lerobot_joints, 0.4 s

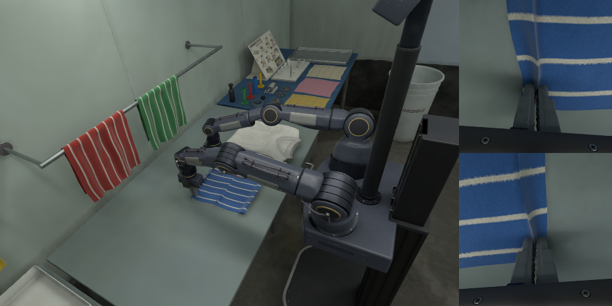R joints -6 92 1 18 -22 73 -77, 691 -97 834, 0 0 -100, 100 0 0, 2. L joints -1 83 6 34 -28 66 -76, 675 136 834, 0 0 -100, -100 0 0, 2. Torso joints 593. Base. Camera -3 812 1772, 44 -66 -61, -87 -48 -11
{"right_j1.pos": -6.1, "right_j2.pos": 91.5, "right_j3.pos": 0.9, "right_j4.pos": 18.4, "right_j5.pos": -21.8, "right_j6.pos": 73.2, "right_j7.pos": -77.1, "right_grip.pos": 2, "left_j1.pos": -1.4, "left_j2.pos": 83.0, "left_j3.pos": 5.6, "left_j4.pos": 34.3, "left_j5.pos": -28.1, "left_j6.pos": 66.1, "left_j7.pos": -75.7, "left_grip.pos": 2, "t1.pos": 592.9, "forward.pos": 0.0, "left.pos": 0.0, "turn_left.pos": 0.0}

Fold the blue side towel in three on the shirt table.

{"right_j1.pos": -6.8, "right_j2.pos": 86.3, "right_j3.pos": 0.7, "right_j4.pos": 25.9, "right_j5.pos": -21.8, "right_j6.pos": 71.4, "right_j7.pos": -75.6, "right_grip.pos": 0, "left_j1.pos": -1.9, "left_j2.pos": 79.2, "left_j3.pos": 5.5, "left_j4.pos": 39.1, "left_j5.pos": -28.1, "left_j6.pos": 65.6, "left_j7.pos": -74.5, "left_grip.pos": 0, "t1.pos": 593.0, "forward.pos": 0.0, "left.pos": 0.1, "turn_left.pos": 0.0}
